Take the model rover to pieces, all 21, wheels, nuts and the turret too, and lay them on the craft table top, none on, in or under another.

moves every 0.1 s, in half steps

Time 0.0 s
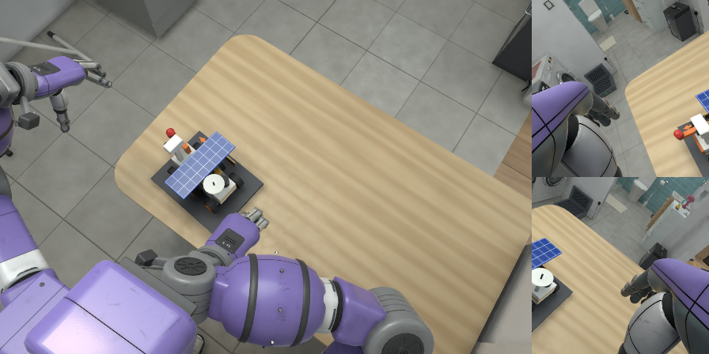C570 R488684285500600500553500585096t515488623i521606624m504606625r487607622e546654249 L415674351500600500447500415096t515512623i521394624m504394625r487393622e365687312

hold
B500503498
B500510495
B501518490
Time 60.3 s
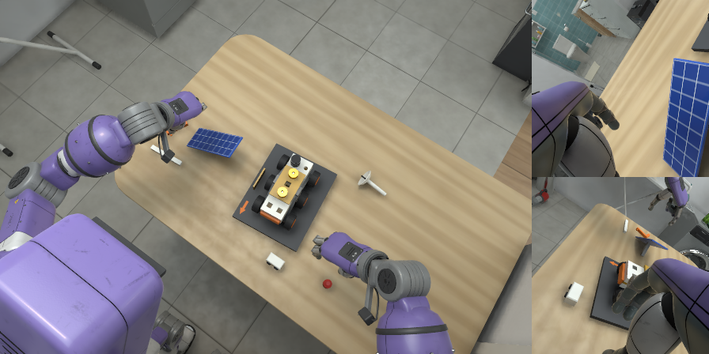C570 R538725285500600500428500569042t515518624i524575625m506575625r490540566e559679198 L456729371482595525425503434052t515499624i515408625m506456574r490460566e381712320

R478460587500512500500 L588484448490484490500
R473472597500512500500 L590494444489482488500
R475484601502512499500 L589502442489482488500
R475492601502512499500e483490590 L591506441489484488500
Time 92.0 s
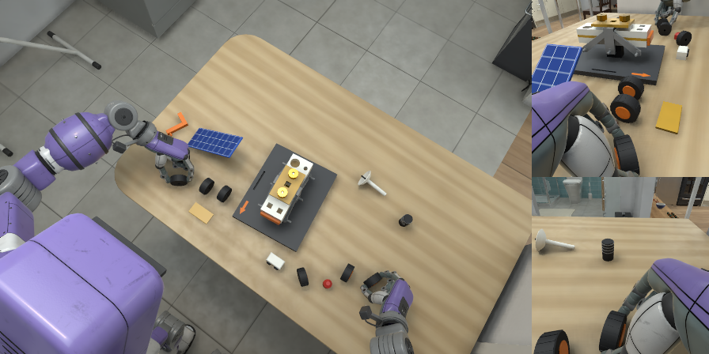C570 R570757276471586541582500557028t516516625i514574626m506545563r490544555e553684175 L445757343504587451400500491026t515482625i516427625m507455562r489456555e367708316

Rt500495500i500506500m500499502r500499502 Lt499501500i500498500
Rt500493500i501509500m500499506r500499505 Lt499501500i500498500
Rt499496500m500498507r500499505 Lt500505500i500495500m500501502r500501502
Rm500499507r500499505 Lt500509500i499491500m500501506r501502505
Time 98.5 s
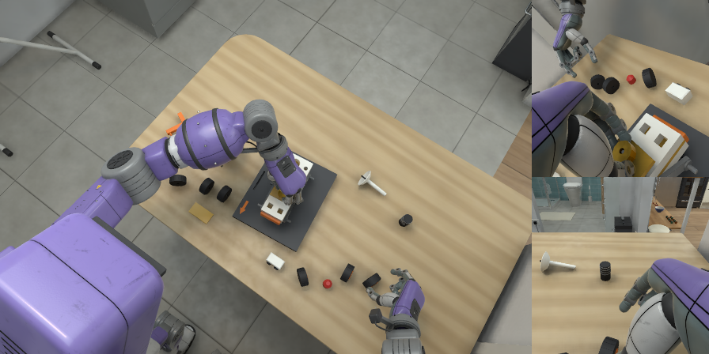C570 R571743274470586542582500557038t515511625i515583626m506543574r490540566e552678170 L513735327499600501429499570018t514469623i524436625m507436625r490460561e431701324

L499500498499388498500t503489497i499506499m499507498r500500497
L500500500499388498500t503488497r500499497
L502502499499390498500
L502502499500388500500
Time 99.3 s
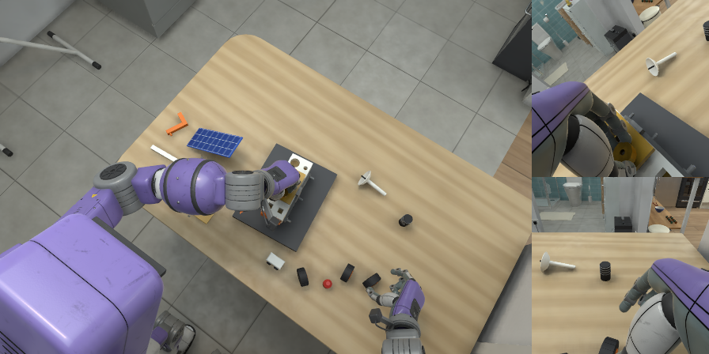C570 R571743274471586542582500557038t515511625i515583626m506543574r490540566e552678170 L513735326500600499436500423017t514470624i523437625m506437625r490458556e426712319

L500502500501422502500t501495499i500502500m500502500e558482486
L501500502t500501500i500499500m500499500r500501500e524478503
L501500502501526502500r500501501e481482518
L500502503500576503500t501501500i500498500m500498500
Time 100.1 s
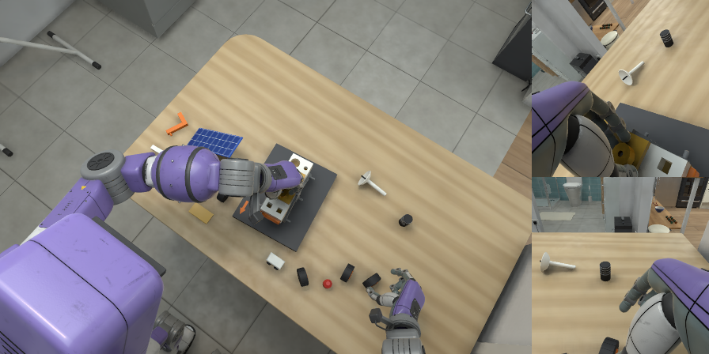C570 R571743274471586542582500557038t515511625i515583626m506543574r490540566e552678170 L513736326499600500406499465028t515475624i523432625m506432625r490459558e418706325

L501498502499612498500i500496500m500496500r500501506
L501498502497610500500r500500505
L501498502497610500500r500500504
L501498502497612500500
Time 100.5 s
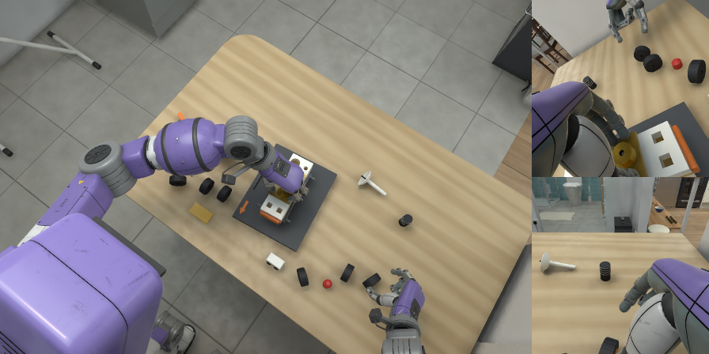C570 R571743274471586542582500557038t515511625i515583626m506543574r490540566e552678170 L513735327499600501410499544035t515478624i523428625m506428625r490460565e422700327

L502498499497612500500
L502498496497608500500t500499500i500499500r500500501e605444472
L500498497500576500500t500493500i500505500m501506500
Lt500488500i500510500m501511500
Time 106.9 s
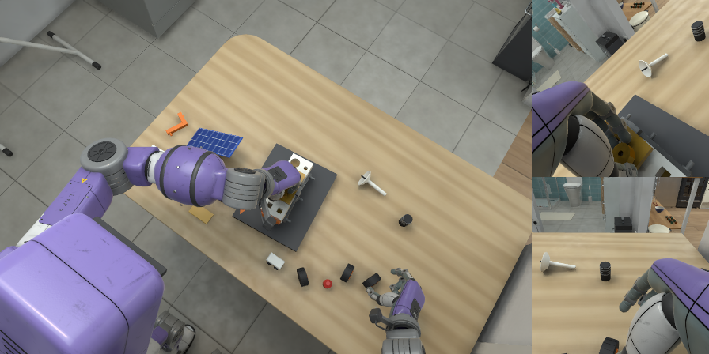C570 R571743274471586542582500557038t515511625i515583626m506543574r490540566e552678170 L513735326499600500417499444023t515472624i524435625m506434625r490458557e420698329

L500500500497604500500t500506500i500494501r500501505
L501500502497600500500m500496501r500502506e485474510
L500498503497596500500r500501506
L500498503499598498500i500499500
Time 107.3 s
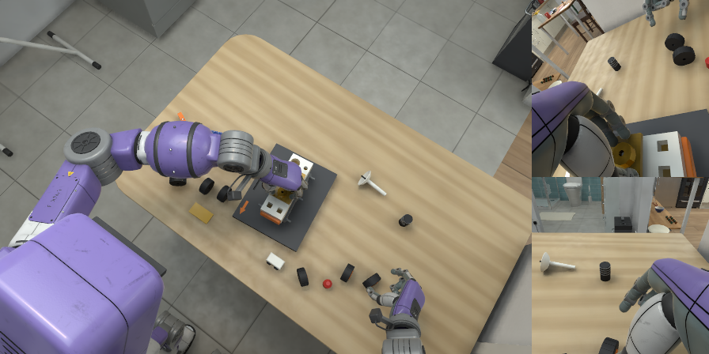C570 R571743274471586542582500557038t515511625i515583626m506543574r490540566e552678170 L513735326499600501400499506034t514478624i524429626m506429625r490460562e416693331

L502500499497602500500
L503500500497602500500
L503498500497606500500r500500501
L502500499500606500500i500501500m500501500e614460461
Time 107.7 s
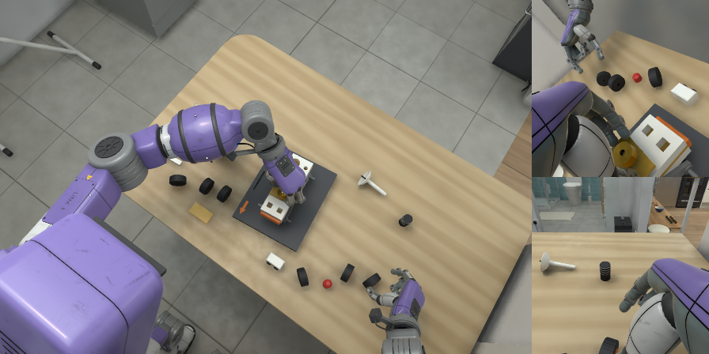C570 R571743274471586542582500557038t515511625i515583626m506543574r490540566e552678170 L513735327500600500438500579035t514478624i524428625m506429626r490460565e431692327

L500500497500580500500t501494500i500507500m500507500
L499498498501538502500t501488500i500512500m500512500
L497500500501508502500i500511500m500511500
L498500501501498502500t500499500
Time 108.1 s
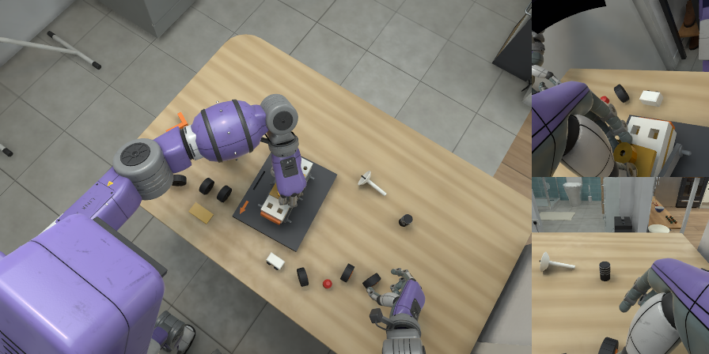C570 R571743274471586542582500557038t515511625i515583626m506543574r490540566e552678170 L513735326500600500470500596018t515471625i524438626m506438626r490460566e443687322

L500500500501496502500t500498499i499502499m500502499
L500500500501496502500t501491497i498504498m500503497r500499498
L500500503500468500500t502485496i498505498m500505497r500500497
L500500503500426500500t502485496i499506498r500500497
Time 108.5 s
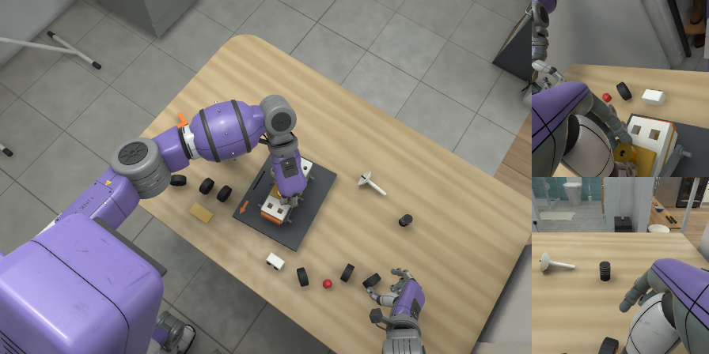C570 R571743274470586542582500557038t515511625i515583626m506543574r490540566e552678170 L513735326499600500461500592017t515471624i524438625m506439625r490460564e440688324

L498500501502398499500i499508498m500506498r500500497e389522544
L498500501502390499500r500500497
L500500500499396498500m500507497r500500497
L500500497498404497500r500500497
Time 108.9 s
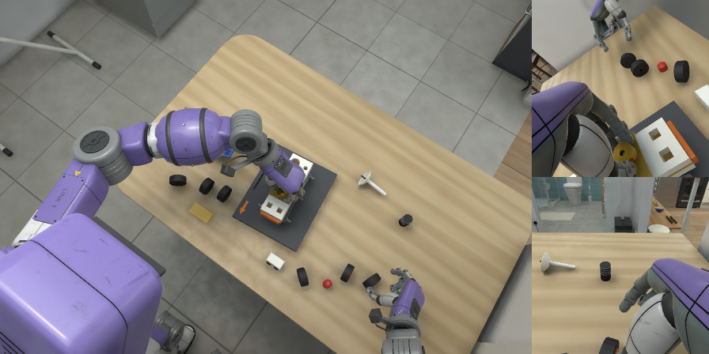C570 R571743274470586542582500557038t515511625i515583626m506543574r490540566e552678170 L513735327499600501409498541016t515470624i524439626m506439625r490460561e420691331

L500500497500404497500
L499500498500406500500r500499497
L500500500500402500500
L500500500500398500500
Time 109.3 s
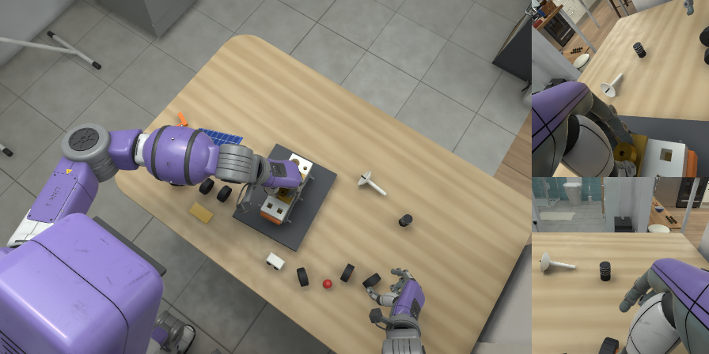C570 R571743274471586542582500557038t515511625i515583626m506543574r490540566e552678170 L513735326499600500405499470016t514470624i524439626m506439625r490459557e416691332

L500500500502394499500r500499499
L502500499502388499500
L502500499501390502500t502489497i498506498m500505498
L502500499501426502500t501495499i499503499m500502499
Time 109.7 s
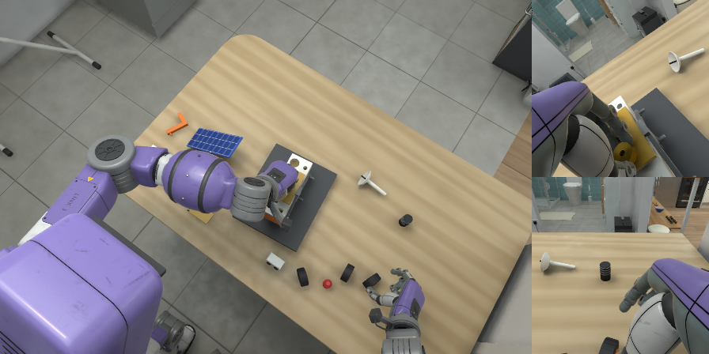C570 R571743274471586542582500557038t515511625i515583626m506543574r490540566e552678170 L513735326500600499454500411016t514470624i524439626m506439625r490458556e429695327

L502500499501474502500t501500500i500499500m500499500r500501500
L500500500501532502500t500501500m500499500
L500502500501582502500t501501500i500498500m500498500e439484528
L498502501500606503500t500502500i500498500m500498500
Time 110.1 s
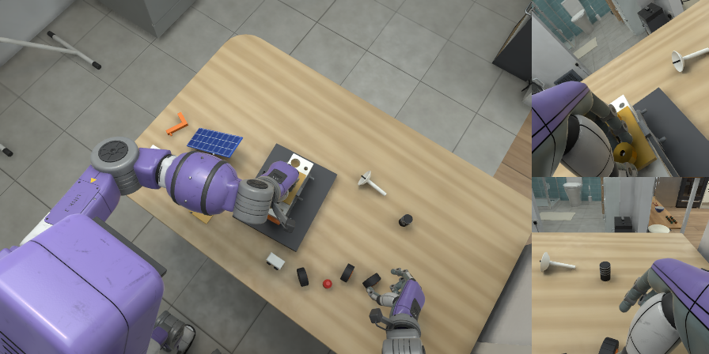C570 R571743274470586542582500557038t515511625i515583626m506543574r490540566e552678170 L513735326500600500448500414019t515472624i524437626m506437625r490459556e426694328

L497500500498612501500t500504500i500495500m500495500r500500501
L500498500499606498500t500508500i500491500m500492500r500501505
L500498503499600498500t500506500r500501505e469472515
L500498503499596498500t500502500r500501506
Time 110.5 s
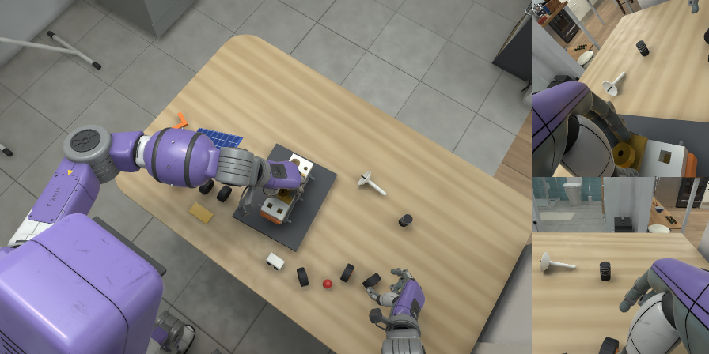C570 R571743274471586542582500557038t515511625i515583626m506543574r490540566e552678170 L513735326499600501403499476032t515478624i524430626m506431625r490460559e415690332

L500498503499594498500r500500505
L501500502497594500500
L503500500497598500500r500500502
L502500499497606500500i500501500r500500501
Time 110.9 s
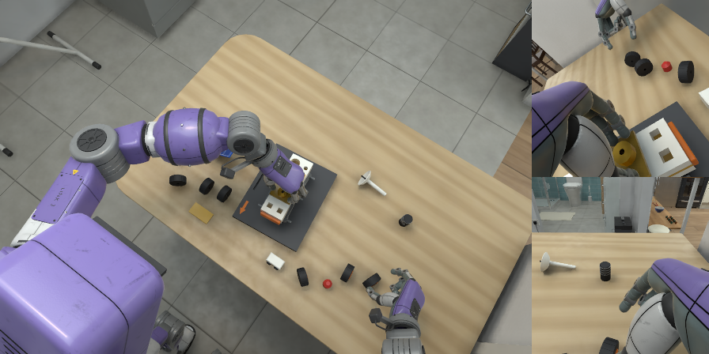C570 R571743274471586542582500557038t515511625i515583626m506543574r490540566e552678170 L513735327499600500411499545035t515478624i524428626m506428625r490460565e422690331

L502500499500606500500
L502500499500606500500e615464455
L500498500500570500500
L500496500501532502500
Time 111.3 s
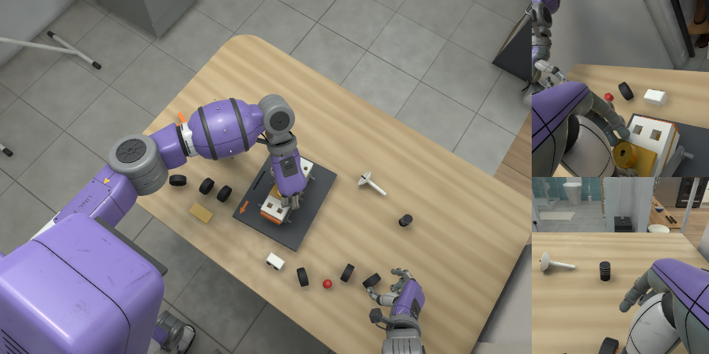C570 R571743274471586542582500557038t515511625i515583626m506543574r490540566e552678170 L513735326501600499468501595035t515478624i524429626m506428625r490460566e442685323

hold
hold
L500500500500498500500t500498500i500503500m500502500
L500500500500496500500t500493500i500509500m500507500
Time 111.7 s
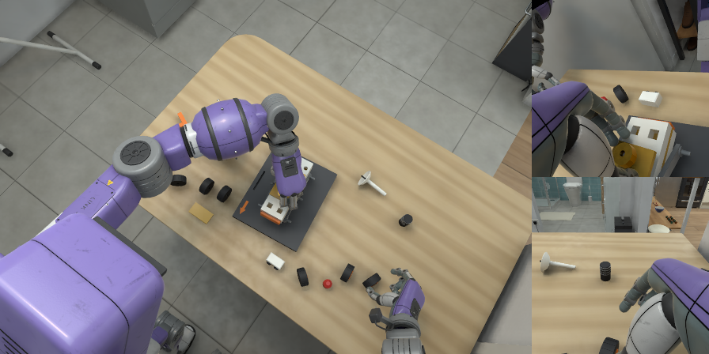C570 R571743274471586542582500557038t515511625i515583626m506543574r490540566e552678170 L513735326500600500471500596034t515478624i524429626m506429625r490460566e443685323

Lt500488500i500513500m500512500
L498500501500496500500t500489500i499507500m500511500
L500500500t500499500i499505499m500505500
L500502500500490500500t501497499i499504499m500501499
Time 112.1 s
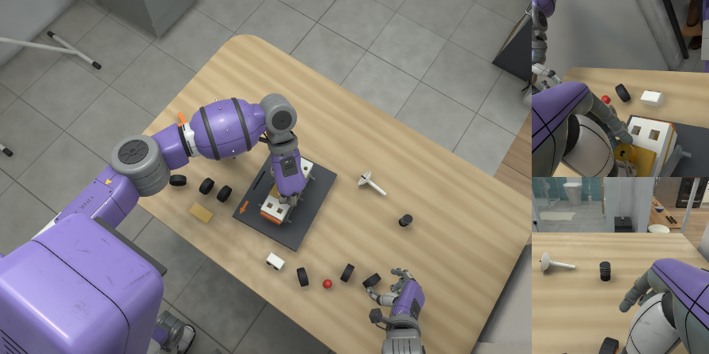C570 R571743274471586542582500557038t515511625i515583626m506543574r490540566e552678170 L513735326500600500469500595018t515471625i524438626m506437626r490460566e442685323

L501502502503452500500t501491497i499507498m500504497r500499498
L501502502503412500500t502485495i499508497m500506497r500500497
L498500501499398498500m500505498e396510539
R500500500 L498500501499398498500t502486496i498509497m500505498r500500497
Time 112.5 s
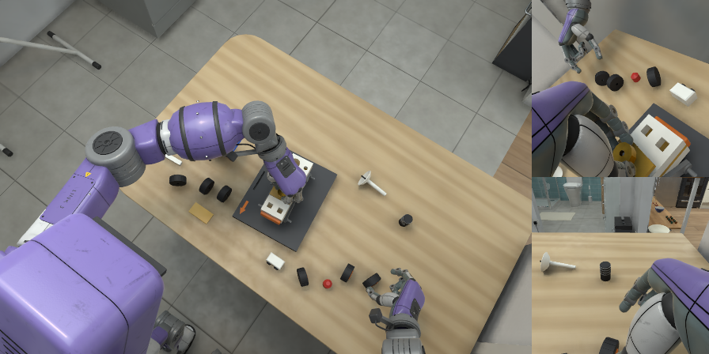C570 R571743274471586542582500557038t515511625i515583626m506543574r490540566e552678170 L513735326499600501425499566016t514470624i525439626m506438625r490460563e426688330

L500500500499402498500r500500497
L500500500500408497500m500506497
L500500500500410497500r500500497
L500500500499408498500e491502501
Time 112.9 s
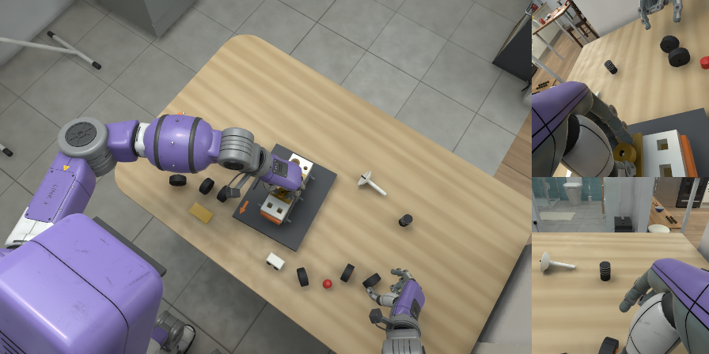C570 R571743274470586542582500557038t515511625i515583626m506543574r490540566e552678170 L513735326499600501400499502016t514470624i524439626m507438625r490460560e415685333

L500500500500408500500
L502500499500400500500m499506498r500499498
L502500499500392500500
L502500499500390500500
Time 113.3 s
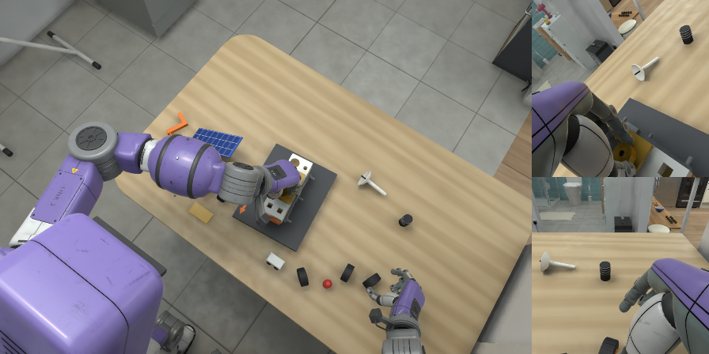C570 R571743274471586542582500557038t515511625i515583626m506543574r490540566e552678170 L513735326500600500418499443016t514470624i524439626m506438625r490459557e421689331

L500500500503392500500t503489497i499507498m500505498r500499499e584510470
L500500500501430502500t501496499i500502499m500502499r499500500
L500500500501478502500t500501500i500499500m500499500r500500501
L500500500501540502500t500501500i500498500m500498500r500501501
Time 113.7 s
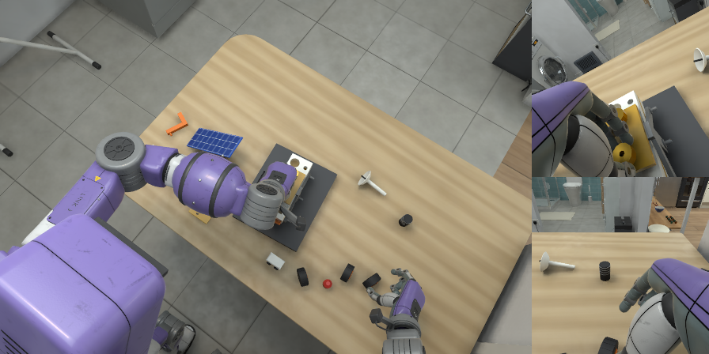C570 R571743274470586542582500557038t515511625i515583626m506543574r490540566e552678170 L513735326500600500466500406017t513471624i525439626m506438625r490458557e432690327

L498502501500586503500t500501500i500498500m500498500
L497502500498606501500t500502500i500498500m500497500e424484527
L498500501500610500500t500505500i500494500m500495500r500500501
L500500500499606498500t501507500i499491500m500493500r500501504e450476516
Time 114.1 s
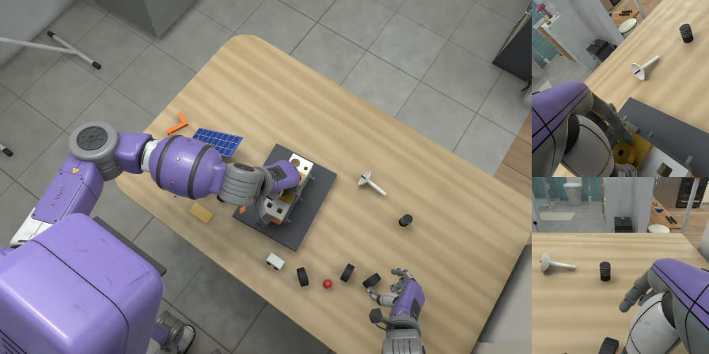C570 R571743274471586542582500557038t515511625i515583626m506543574r490540566e552678170 L513735326499600501413499451024t514474624i525435626m506434625r490459558e418687332

L500500500497598500500t501505500r500501506
L501498502497590500500t501502500r500501506
L501496502499586498500r500500504
L501498502499588498500
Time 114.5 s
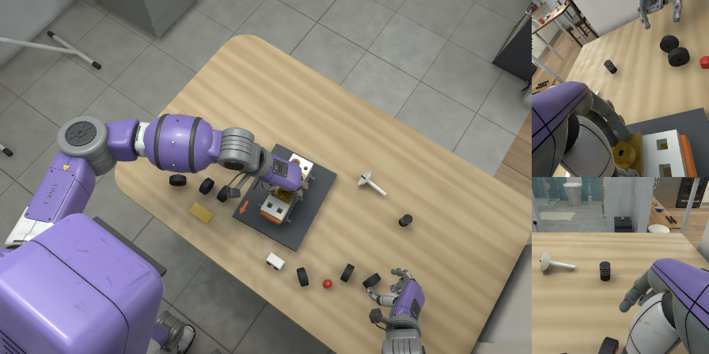C570 R571743274471586542582500557038t515511625i515583626m506543574r490540566e552678170 L513735326499600501402499519035t515478624i524428626m506429625r490460564e416685333

L501500502497592500500r500499502
L502500499497596500500r500500501
L502500499500602500500
L503500500500606500500e615480455
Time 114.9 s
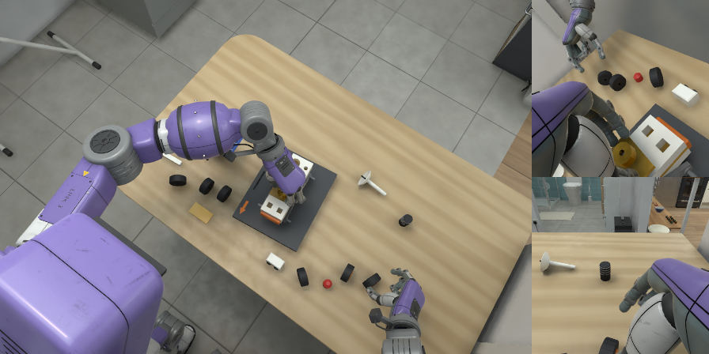C570 R571743274471586542582500557038t515511625i515583626m506543574r490540566e552678170 L513735327500600500437500578035t515478624i524428626m506429625r490460566e430688329

L502498499500584500500t500495500i500506500m501505500
L500498497501540502500t500489500i500512500m501511500
L497500500501508502500t500488500i500513500m500511500
Lt500491500i500507499m500505500
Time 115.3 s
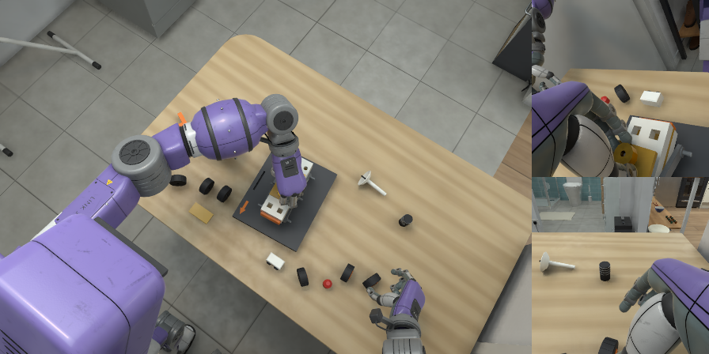C570 R571743274471586542582500557038t515511625i515583626m506543574r490540566e552678170 L513735326500600500470500595019t515471625i524437626m507437625r490460566e443685323

L500500500501496502500t501499499
Lt501495498i499504498m500503498r500500499
L501500502500474500500t502489496i498507498m499506497r500500497
L500500503502430499500t502487496
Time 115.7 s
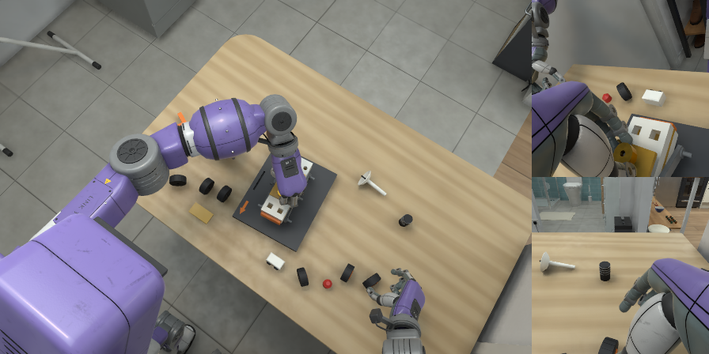C570 R571743274470586542582500557038t515511625i515583626m506543574r490540566e552678170 L513735326499600500462500592017t514471624i524438625m506438625r490460565e440685324

L498500501502402499500t502490498m500504499r500500497e390510546
L498498501499394498500t501490498r500500497
L500500500499400498500t502488496i499509497m500505498
L500500500499406498500t502486496m500506498r500500497
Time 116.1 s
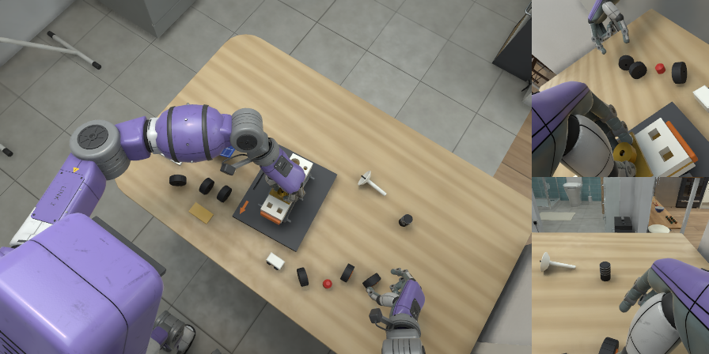C570 R571743274471586542582500557038t515511625i515583626m506543574r490540566e552678170 L513735327499600501410499543016t514470624i524439626m506439625r490460561e420686332

L500500500499412498500r500499497
L500500500500414500500
L499500498500412500500r500499498
L500500500502406499500
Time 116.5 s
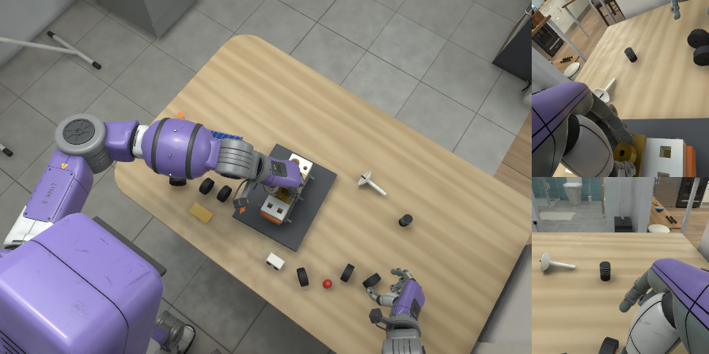C570 R571743274470586542582500557038t515511625i515583626m506543574r490540566e552678170 L513735326499600500402499480016t514470624i525439625m506439625r490459558e415683334

L502500499502398499500
L502500499500392500500r500499499
L502500499501390502500
L500500500501402502500t503491498i498505499m500504499e580510471
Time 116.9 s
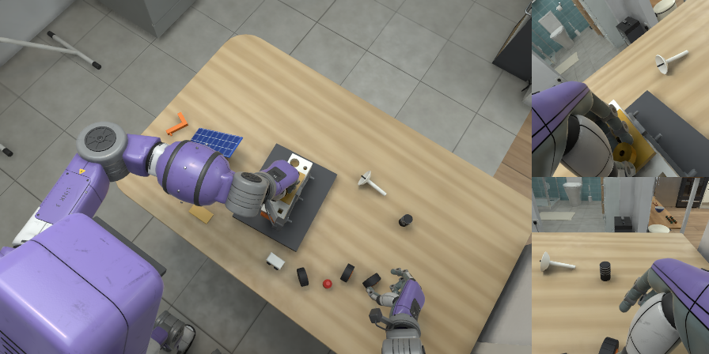C570 R571743274471586542582500557038t515511625i515583626m506543574r490540566e552678170 L513735326500600499444499417016t513470624i525439625m506439625r490458556e426687330

L500500500503444500500t501498500i500501500m500501500r500501500
L500500500501496502500t500501500i500499500m500499500r500501501
L500500500500554503500t500501500i500499500m500498500
L500502500500594503500t500501500i500498500m500498500e431486527
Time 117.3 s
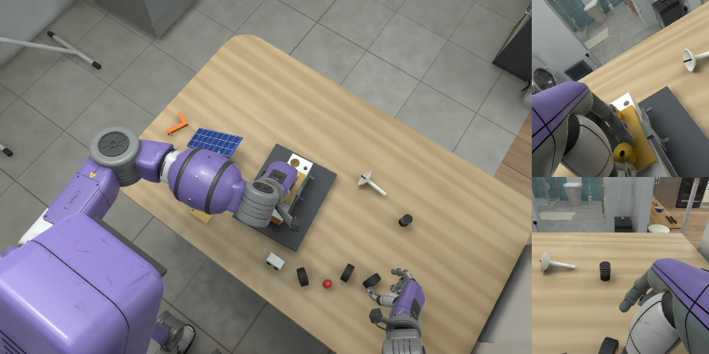C570 R571743274471586542582500557038t515511625i515583626m506543574r490540566e552678170 L513735326500600500457500410019t513472624i525438626m506438625r490459557e428687329

L500502500500610500500t500502500i500497500m500497500
L500500500500608500500t500506500i500492500m500493500r500500502
L498500501497598500500t501508500i500492500m500492500r500501505e459476512
L500498503497592500500t501504500i499494500r500501506
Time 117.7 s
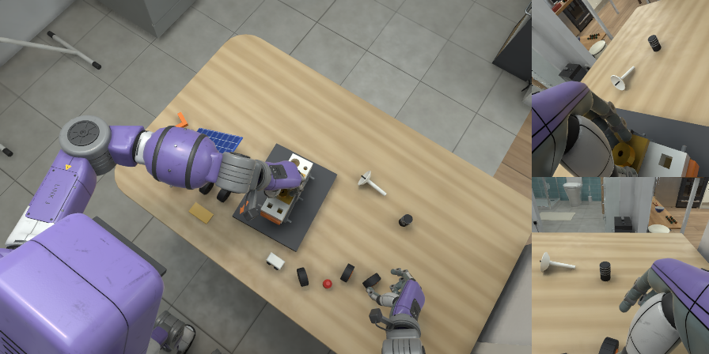C570 R571743274471586542582500557038t515511625i515583626m506543574r490540566e552678170 L513735326498600500404499473032t514477624i525431626m506430625r490459559e416683333

L500496503499588498500t501501500r500501506
L501500502499584498500t501499500
L503500500499584498500r500500502
L501500502497590500500
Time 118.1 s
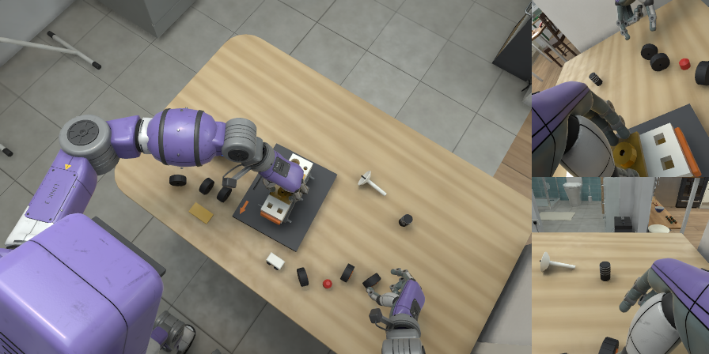C570 R571743274471586542582500557038t515511625i515583626m506543574r490540566e552678170 L513735327499600501404499529035t515478624i524428626m506428625r490460565e418684333

L500500500498596501500
L502500499500602500500
L502500499500604500500
L500500500500578500500
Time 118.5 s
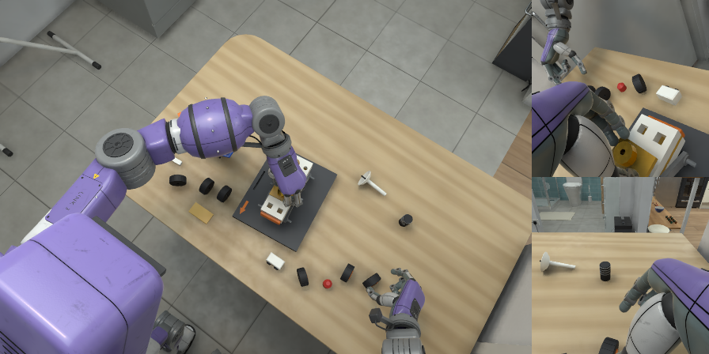C570 R571743274471586542582500557038t515511625i515583626m506543574r490540566e552678170 L513735327500600499456500590035t515478624i524428626m506428625r490460565e438685325

L499498498501536502500
hold
L498500501
hold
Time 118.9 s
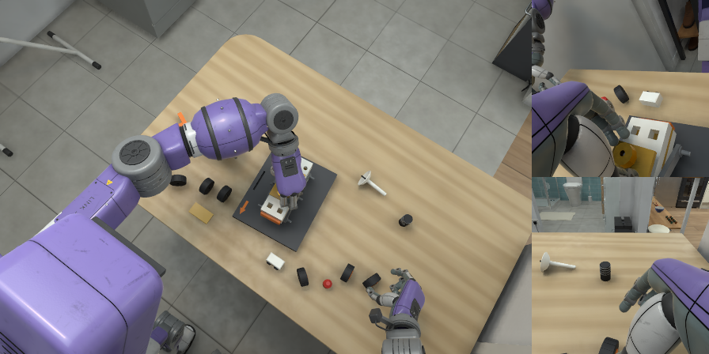C570 R571743274471586542582500557038t515511625i515583626m506543574r490540566e552678170 L513735326500600500471500596035t515478624i524428626m506428625r490460565e443684322

hold
hold
Lt500496500i500504500m500504500
L500500500500498500500t500491500i500510500m500509500
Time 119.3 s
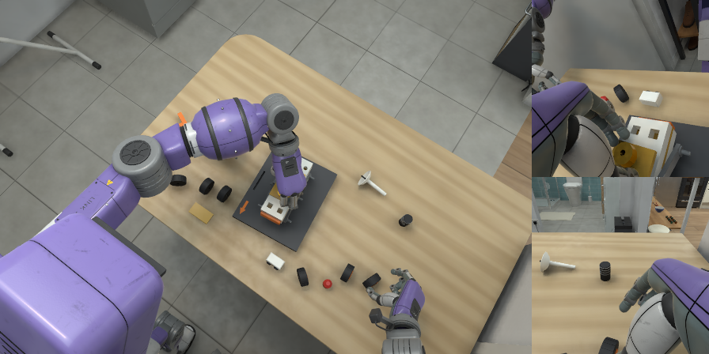C570 R571743274471586542582500557038t515511625i515583626m506543574r490540566e552678170 L513735326499600500471500596031t515476624i524430626m506430625r490460565e444684322

Lt500488500i500513500m500512500
L500502500500498500500t500497499i500502499m500502499
L500502500500496500500t501494498i499503498m500502498r500500499
L500502500500488500500t501489497i499505498m500503498r500500497e481498511
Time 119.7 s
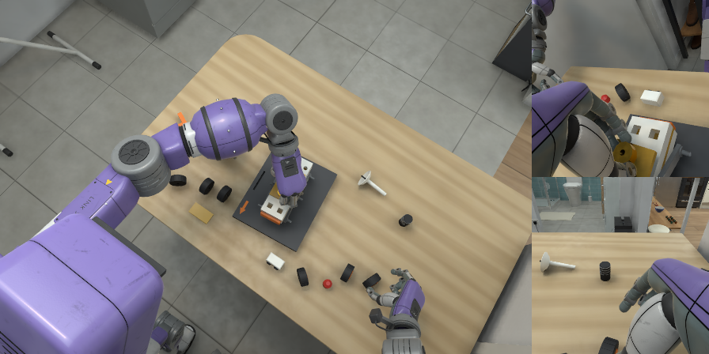C570 R571743274471586542582500557038t515511625i515583626m506543574r490540566e552678170 L513735326499600500468500595019t515470624i524436625m506437624r490460565e443684323

L500500500502452499500t501488497m500505499
L500498500502414499500i499506498r500500497
L498500501499396498500t502488497i498508498m500504499r500500497e391502543
L498500501499396498500t503488497m499505498
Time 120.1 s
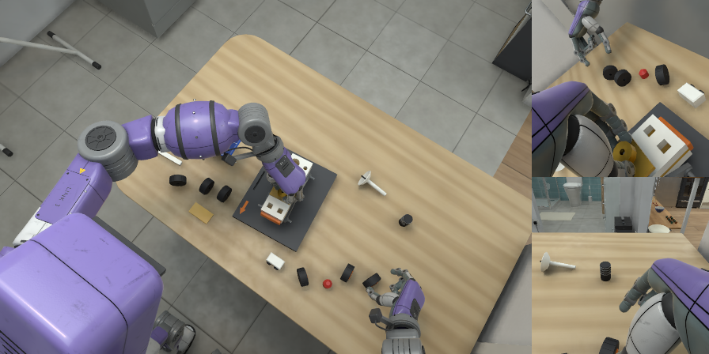C570 R571743274471586542582500557038t515511625i515583626m506543574r490540566e552678170 L513735327499600501419499559016t514469624i524437625m507438625r490460561e426685331

L500498500499406498500r500500497
L502500499500412497500r500499497
L502500499500416497500t503487496m500504498
L499500498499416498500e490494503
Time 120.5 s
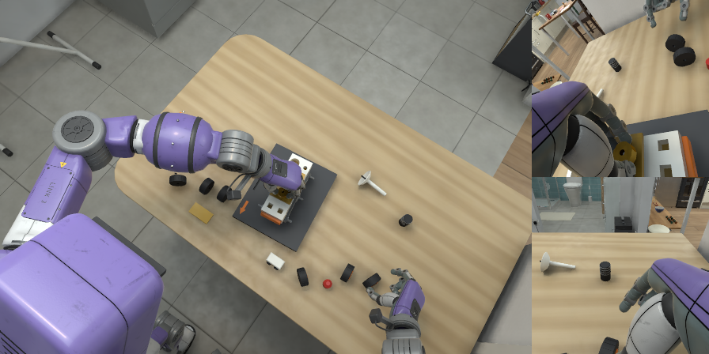C570 R571743274471586542582500557038t515511625i515583626m506543574r490540566e552678170 L513735326499600501400499498016t514469624i523437626m506439624r490459558e415680334

L500500500500414500500r500499498
L502500499500406500500
L502500499500396500500
L503500500500390500500r500499499e569510480
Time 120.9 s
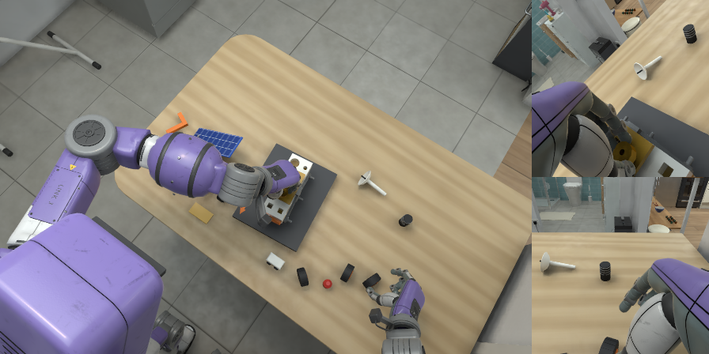C570 R571743274471586542582500557038t515511625i515583626m506543574r490540566e552678170 L513735326500600499426499433016t514469624i523437626m506438624r490458556e420682333

L503500500500390500500
L502500499503414500500t502494498i500504499m500502499
L500500500t500499500i500499500m500500501r500501501
L500500500501516502500t500501500m500499500
